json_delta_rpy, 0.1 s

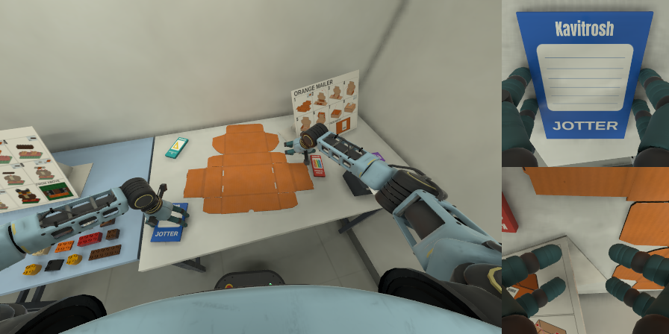R 653 -263 46, 47 0 -88, 0 100 0, 38, tips 19 -27 111, 19 27 112, -19 27 112, -19 -27 112. L 363 289 15, 0 0 -100, -6 -100 0, 104, tips 19 59 132, 19 -60 132, -19 -60 132, -19 60 132. Base. Head -4 54. Camera 127 -5 651, 59 -4 -81, -7 -100 0

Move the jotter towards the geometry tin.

{"left": {"thumb": {"thumb_x": 0.0, "thumb_y": 4.3, "thumb_z": -0.6}, "index": {"index_x": 0.0, "index_y": -4.3, "index_z": -0.5}}}
